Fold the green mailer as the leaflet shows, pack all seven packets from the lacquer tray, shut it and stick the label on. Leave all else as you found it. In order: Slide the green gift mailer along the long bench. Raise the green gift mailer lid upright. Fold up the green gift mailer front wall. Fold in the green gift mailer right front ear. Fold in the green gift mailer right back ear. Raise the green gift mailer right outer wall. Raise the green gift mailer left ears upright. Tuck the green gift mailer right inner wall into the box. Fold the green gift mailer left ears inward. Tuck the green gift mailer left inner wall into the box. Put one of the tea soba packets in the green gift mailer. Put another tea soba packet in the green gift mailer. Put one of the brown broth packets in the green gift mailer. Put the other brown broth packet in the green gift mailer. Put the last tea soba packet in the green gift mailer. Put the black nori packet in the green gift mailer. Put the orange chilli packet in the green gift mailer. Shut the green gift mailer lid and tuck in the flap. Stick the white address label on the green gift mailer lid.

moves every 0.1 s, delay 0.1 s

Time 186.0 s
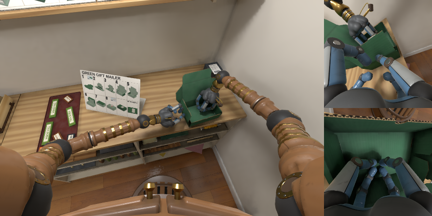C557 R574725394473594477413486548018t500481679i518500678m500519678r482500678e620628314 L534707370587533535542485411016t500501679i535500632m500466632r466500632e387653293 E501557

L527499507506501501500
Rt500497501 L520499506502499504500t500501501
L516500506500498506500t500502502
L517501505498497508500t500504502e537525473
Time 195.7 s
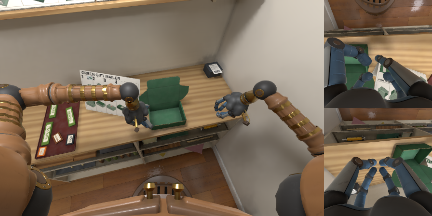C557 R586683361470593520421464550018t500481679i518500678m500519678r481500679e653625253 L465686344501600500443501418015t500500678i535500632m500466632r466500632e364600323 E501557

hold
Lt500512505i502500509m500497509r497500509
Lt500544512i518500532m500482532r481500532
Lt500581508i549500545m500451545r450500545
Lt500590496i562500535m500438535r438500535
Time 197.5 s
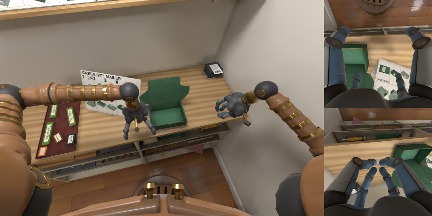C557 R588683360470593520421464550018t500481679i518500678m500519678r481500679e652625252 L465686345501600500443501418196t500609679i609500679m500391679r390500679e363600322 E501557

R510499496 B501508503
R511499495 B501509503
R512499495500501500500 B501510503
R514499495 B502512504
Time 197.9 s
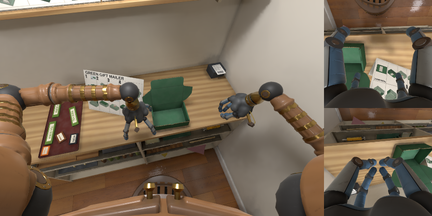C557 R593683359470593520422464551018t500481679i518500678m500519678r481500679e654623248 L465686345501600500443501418196t500609679i609500679m500391679r390500679e363600322 E501557

R515499494 B502513504
R515499494500501500500 B502513504
R517499494 B502514504
R519499493 B502515505
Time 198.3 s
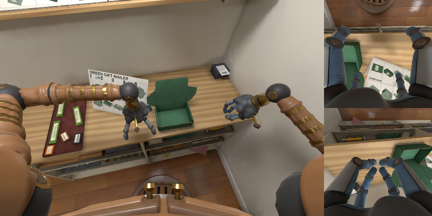C557 R600683357470593521423464552018t500481679i518500678m500519678r481500679e655622244 L465686345501600500443501418196t500609679i609500679m500391679r390500679e364600322 E501557

R519499493500501500500 B502516505
R518499493 B502516505
R519499493500501499500 B502516505
R520499492500501499500 B502516506
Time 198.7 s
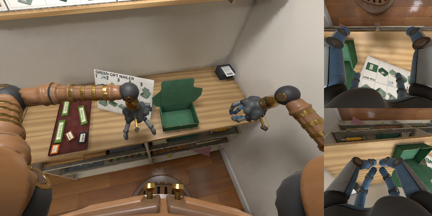C557 R608683355470593521423464553018t500481679i518500678m500519678r481500679e656621239 L465686345501600501443501418196t500609679i609500679m500391679r390500679e364600323 E501557

R520499492500501500500e503493491 B503516506
R520499492500501500500 B503517505
R520499492 B502517505
R519499492500501500500 B502516505
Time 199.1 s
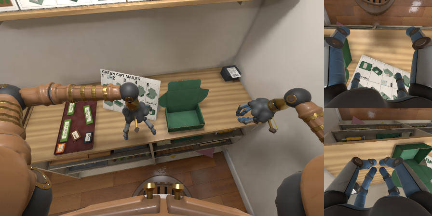C557 R617683352471593521424464554018t500481679i518500678m500519678r481500679e656619234 L465686345501600501443501418196t500609679i609500679m500391679r390500679e364600323 E501557

R518498492500501500500 B502516505
R519499492 B502516505
R518500492500501499500 B502515505
R516499493 B502514505
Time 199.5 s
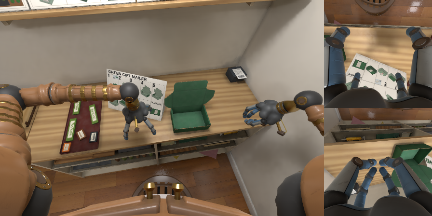C557 R627683348471593522425464555018t500481679i518500678m500519678r481500679e656617229 L465686345501600501443501418196t500609679i609500679m500391679r390500679e363600323 E501557

R516499493500501500500 B502513504
R515499493 B502512504
R514499494500501500500 B502512504
R512499495 B501511504
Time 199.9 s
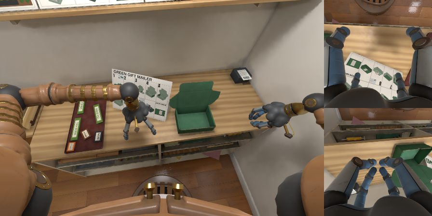C557 R634683346471593522425464556018t500481679i518500678m500519678r481500679e657616226 L465686345501600500443501418196t500609679i609500679m500391679r390500679e364600323 E501557

R511499495500501500500 B501510503
R510499494e502495498 B501508503
R508499495 B501507502
R506499497 B501506502
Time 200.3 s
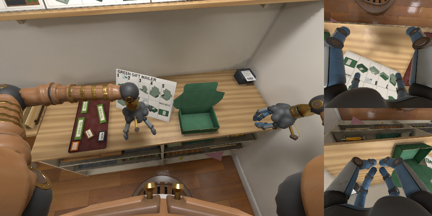C557 R640683344472593522426464557018t500481679i518500678m500519678r481500679e657615223 L465686345501600500443501418196t500609679i609500679m500391679r390500679e364600323 E501557

R505499497 B501505501
R503498497 B501503501
R501498498500501499500
R500499499
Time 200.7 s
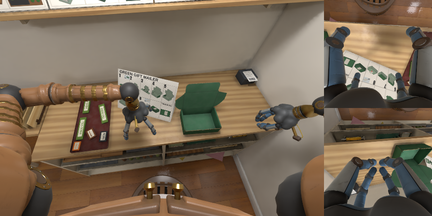C557 R642683343472593522426464557018t500481679i518500678m500519678r481500679e657614223 L465686345501600500443501418196t500609679i609500679m500391679r390500679e364600323 E501557

R500500499500500500500
hold
hold
R498498499
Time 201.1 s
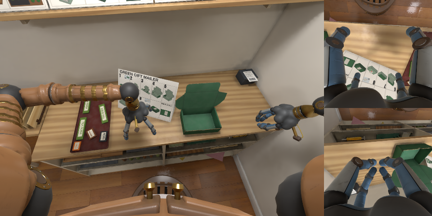C557 R642683343472593522426464557018t500481679i518500678m500519678r481500679e657614223 L465686345501600500443501418196t500609679i609500679m500391679r390500679e364600323 E501557

hold
hold
hold
L485503506501499501500t500496500i496500500m500504500r504500500
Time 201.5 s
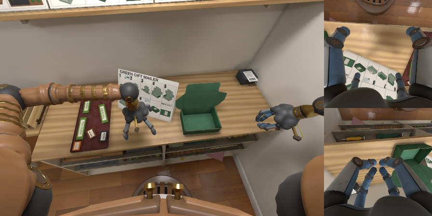C557 R642683343472593522426464557018t500481679i518500678m500519678r481500679e657614223 L465686345501600500443501418196t500609679i609500679m500391679r390500679e364600323 E501557

L470507514501498502500t500490500i490500500m500510500r510500500
L458509521502497503500t500488500i488500500m500512500r512500500
L452510526502496504500t500490500i489500500m500512500r511500500e481488485
L445511529502496504500t500494500i489500500m500512500r511500500e481486484
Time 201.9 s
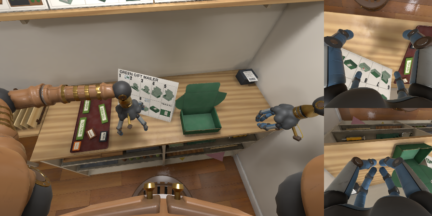C557 R642683343472593522426464557018t500481679i518500678m500519678r481500679e657614223 L449690354496600503447500415173t500597679i596500679m500404679r403500679e356597316 E501557

L439513532503496505500t500495500i489500500m500512500r511500500e481487482
L436514533503495505500t500495500i489500500m500512500r511500500e483490482
L434513532503495505500t500493500i489500500m500512500r511500500e486491484
L434514532503495505500t500492500i489500500m500512500r511500500e489493487
